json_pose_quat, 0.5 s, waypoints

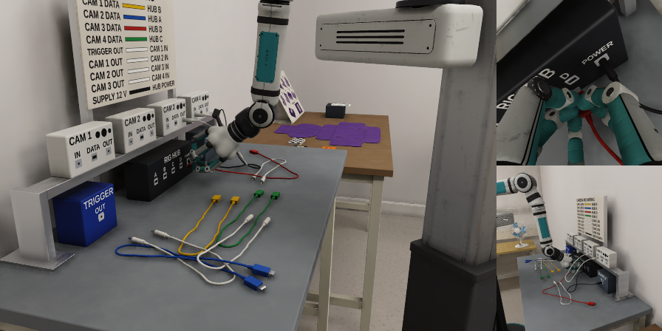R 619 281 58, 56 57 -61, -43 -43 -80, 15, tips 0 -12 140, 8 -2 139, 15 9 142, -14 9 142, -8 -3 139. Base. Camera -490 700 401, 85 -45 -29, -47 -88 0
{"arm": {"position": [0.619, 0.281, 0.058], "rotation": [0.412, -0.828, 0.342, -0.166], "gripper": 0.015, "thumb": [0.000, -0.012, 0.140], "index": [0.008, -0.002, 0.139], "middle": [0.015, 0.009, 0.142], "ring": [-0.014, 0.009, 0.142], "little": [-0.008, -0.003, 0.139]}, "base": [0.000, 0.000, 0.000]}

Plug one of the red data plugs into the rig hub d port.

{"arm": {"position": [0.621, 0.284, 0.057], "rotation": [0.412, -0.828, 0.342, -0.167], "gripper": 0.000, "thumb": [0.000, -0.010, 0.139], "index": [0.004, -0.001, 0.136], "middle": [0.002, 0.003, 0.135], "ring": [-0.002, 0.003, 0.135], "little": [-0.003, -0.001, 0.136]}}
